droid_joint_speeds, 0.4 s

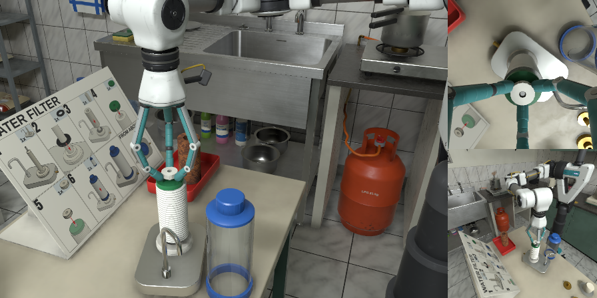R joints 82 11 -83 79 -99 93 138, 512 97 202, 0 0 -100, -33 95 0, 23, tips 0 -18 199, 16 10 199, -14 9 199. Torso joints 495. Camera 229 685 618, 25 -83 -49, -96 -29 0

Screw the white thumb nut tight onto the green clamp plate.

[0.00, 0.00, 0.00, 0.00, 0.00, 0.00, 0.00, 0.94, 0.000, -0.038, 0.012, 0.046, 0.032, 0.019, -0.050, 0.033, 0.022, 0.000]
